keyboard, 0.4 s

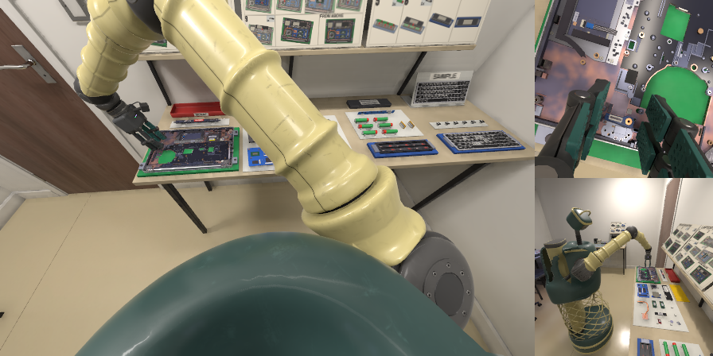R -448 495 548, 33 94 5, 9 2 -100, 40. Base. Head -27 54. Camera 540, 0 81 59, 100 0 0

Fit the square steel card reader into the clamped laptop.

> d2 r1 s1 x40
